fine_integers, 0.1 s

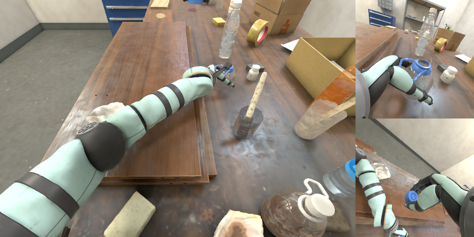R 623 -41 314, -1 0 -100, 42 91 0, 24, tips 13 20 104, 18 57 106, 4 57 105. L 766 -190 38, 24 -83 -50, -96 -27 0, 81, tips 13 10 103, 17 -87 105, 3 -90 105. Camera 276 -2 384, 64 -1 -77, -2 -100 1
62262,-4129,31417,-6806,-30586,-45,2434,1282,2037,10442,1783,5716,10558,415,5747,10538,76578,-19046,3779,18347,-13831,10561,8060,1298,1017,10336,1739,-8739,10480,332,-8959,10512

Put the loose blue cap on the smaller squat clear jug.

62261,-4153,31419,-6805,-30589,-34,930,1384,2689,10328,1704,5251,10426,428,5514,10478,76492,-19041,3774,18346,-13827,10559,8060,1343,972,10368,1742,-8947,10459,334,-8975,10510
